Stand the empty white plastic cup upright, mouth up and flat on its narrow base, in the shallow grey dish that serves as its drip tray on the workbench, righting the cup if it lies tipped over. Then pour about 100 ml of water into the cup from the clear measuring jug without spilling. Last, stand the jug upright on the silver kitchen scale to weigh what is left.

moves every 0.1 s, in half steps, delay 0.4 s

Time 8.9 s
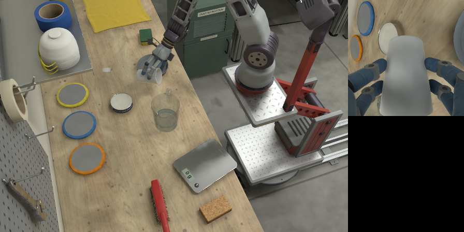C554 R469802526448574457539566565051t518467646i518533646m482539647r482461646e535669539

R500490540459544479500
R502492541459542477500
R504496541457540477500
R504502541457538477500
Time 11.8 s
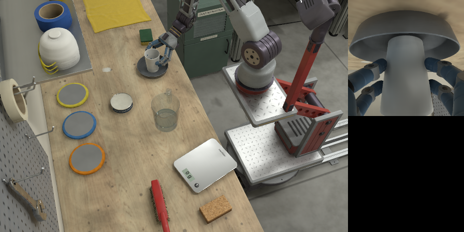C554 R472815560436554445565500424050t518467646i518533646m482539647r482461646e530690576

Rt500487502i500510502m500508502r500491502
Rt500459497i500535499m500537497r500464497
Rt500443487i500560488m500551490r500450490
Rt500453483i500556481m500550482r500450482
Rt500472485i500535483m500531483r500469484
Rt500487490i500516489r500485489
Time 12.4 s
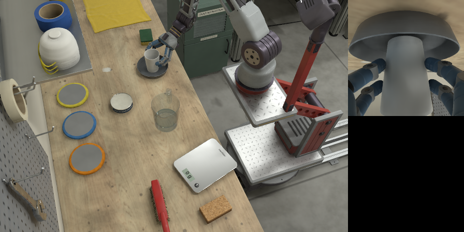C554 R472815560436554445565500424062t518459648i518537648m482543648r482456648e530690576

Rt500492493m500506495r500494495
hold
hold
R501480496502500500500t500501501i500499501m500499501r500501501
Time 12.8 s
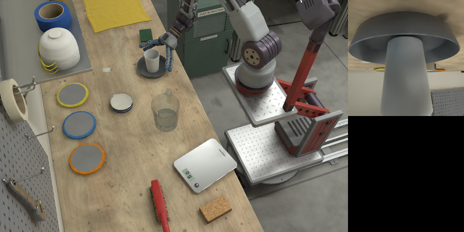C554 R472815560436554445565500424126t518405633i518599632m482599632r482401632e530690576

R501458492506498503500t500505503i500495503m500495503r500506503
R505434481516486513500t500508506i500491505m500491505r500509505
R506428473528474525500i500493504m500493504r500507504
R509432467537466532500t500503502i500495503m500496503r500504503
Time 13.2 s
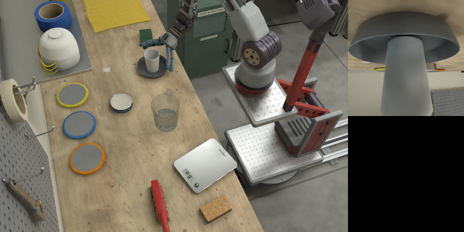C554 R472815560436554445565500424126t518399627i518602629m482602629r482397628e530690576

R507444469539462533500t500499500i500499501m500499501r500502501
R507454469539460533500t500502502i500496502m500496502r500504502
R507456469539460535500t500503503i500497502
R510460465539460535500t500503502i500496502r500503502
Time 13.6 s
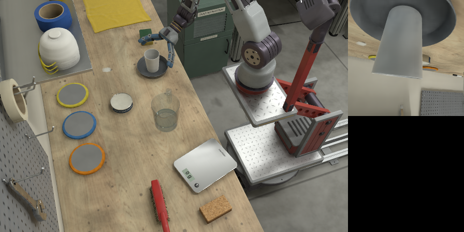C554 R473802556436555446572518433126t518406633i518594634m482594634r482406634e535681568

R508460465539460535500t500506503i500490505m500492504r500509505
R508464465539458535500t500501500i500499500m500501500r500499500
R508464463539458535500t500502501i500497502m500496502r500503501
R508466461537458534500t500498499i500505498m500503498r500496498
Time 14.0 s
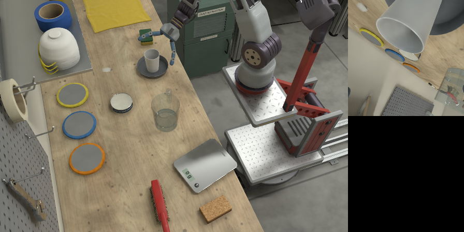C554 R475793550439555444578551464126t518408635i518590636m482590636r482410636e541673560

R511466459537458536500i500501500m500499501r500501501
R511470459535458536500t500502501i500495502m500495503r500506503
R509472459535458536500t500500501i500502499m500502499r500498499
R507474459535456534500
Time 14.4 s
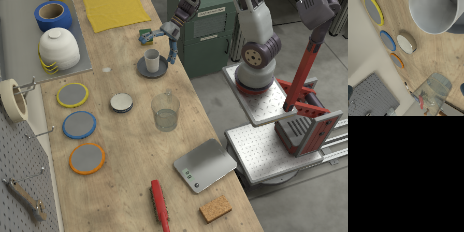C554 R476785542441557442568573503126t518411636i518586638m482587638r482413638e546667552

R509474455535456534500
R509476455533454536500
R509478453531454535500
R507482453531454535500
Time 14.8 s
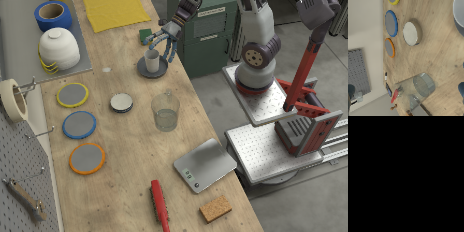C554 R479780534445557440542582539126t518411637i518587638m482587638r482414638e551662544

R509484453529454535500
R509486453529452537500
R510488451527452537500
R508492451527452537500
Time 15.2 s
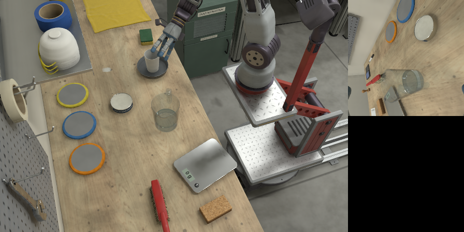C554 R481775524450559436505575566126t518410637i518590637m482589636r482410637e555659537

R508496451525452534500
R508498449523450536500
R510500449523448536500
R510504449521448536500
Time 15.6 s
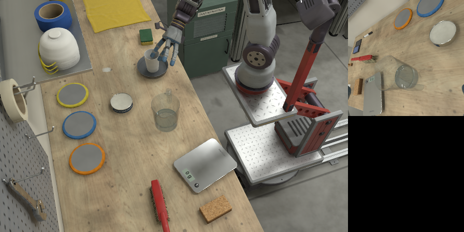C554 R483772515457560433464557574126t518410637i518590637m482590636r482410636e558658532

R510506449519448535500
R508510449517448535500
R510514447515448533500
R509524443512450526500
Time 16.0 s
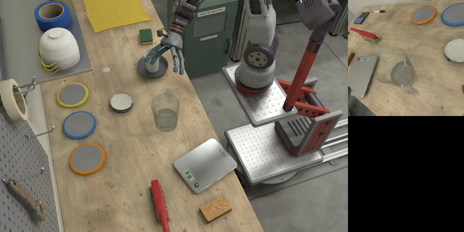C554 R485772504466562429428531562126t518410637i518590637m482590636r482410636e558657529

R509532443507456517500
R505532456503470509500
R504526476500486502500
R501516492
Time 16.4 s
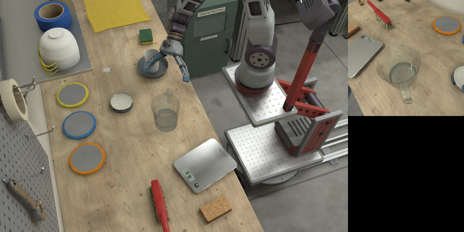C554 R487775494477563426406506534126t518410637i518590637m482590636r482410636e555658526

R500506498500500498500
hold
hold
hold
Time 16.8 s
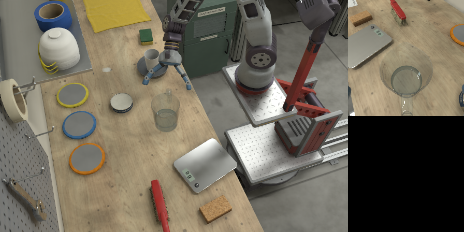C554 R488780486487564424401500517126t518410637i518590637m482590636r482410636e547660524

R497518491t500504503i500496503m500497502r500504503
R495538479t500503501i500496502m500498501r500504502
R490560464t500506503i500491505m500493504r500509505
R489570456t500501501i500499501m500499501r500501501
R489576456t500499500i500499501r500501501
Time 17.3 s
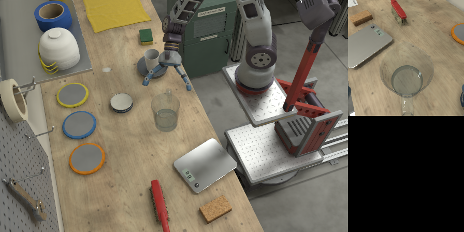C554 R489781486487564424401500517126t518410637i518590637m482590636r482410636e546661524

R492568460t500503502i500493503m500494503r500507503
R495552469t500499500i500501500m500500501r500499500
R498534477500500502500t500499500i500503499m500501500r500497499
R498516489t500498499
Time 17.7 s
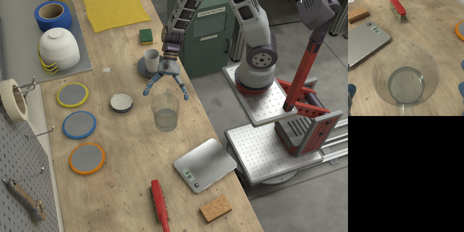C554 R487791480488564424401501517126t518415640i518584640m482585639r482416640e535666523

R499506496
Ri500501499
hold
hold
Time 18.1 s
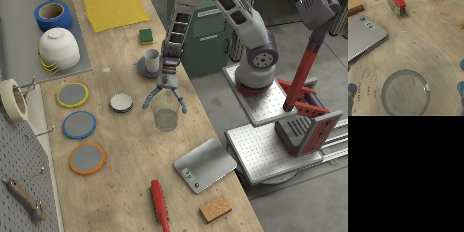C554 R486802473487564424401500517126t518414640i518584641m482585640r482416641e524673519

Rt500505503i500495503m500496502r500506503
Rt500506504m500495504r500507504
Ri500495503m500495503
Rt500499499i500495503m500495503r500504503
R500500500m500494504r500504503
Ri500496503m500495503r500505503
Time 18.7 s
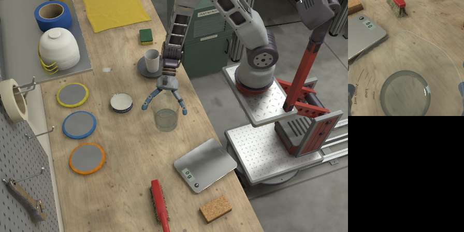C554 R485803472487564424401500517126t518415640i518585640m482585640r482415640e523673519

Ri500496503m500494503r500502501
Ri500495503m500493502
Ri500498501m500494501
Ri500499500m500495500
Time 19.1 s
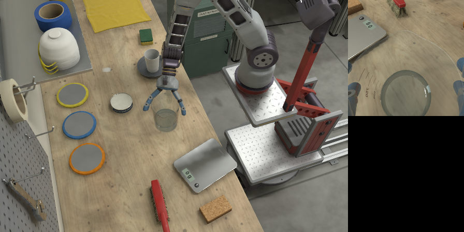C554 R485803472487564424401500517126t518417641i518579644m482579644r482422645e524673519

Rm500496500
Rm500496500
Rm500495500
Rm500496500
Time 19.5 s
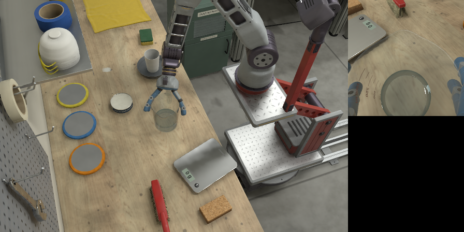C554 R485803473487564424401500517126t518416641i518577646m482570647r482423645e524673519

Rm500496500
Rm500496500
Rm500496500
Rm500496500
Rt500522509i500484505m500486502r500517505
Rt500533511i500467508m500469501r500535508
Rt500538508i500453505m500455497r500548505
Ri500455504m500452495r500536503
Ri500458505m500450495r500534503
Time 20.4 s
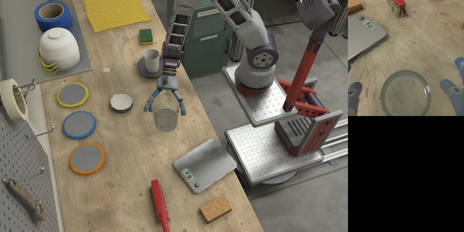C554 R485803473487564424401500517126t518417641i518576645m482560647r482424646e524673519

Rm500456497r500534503
hold
hold
hold
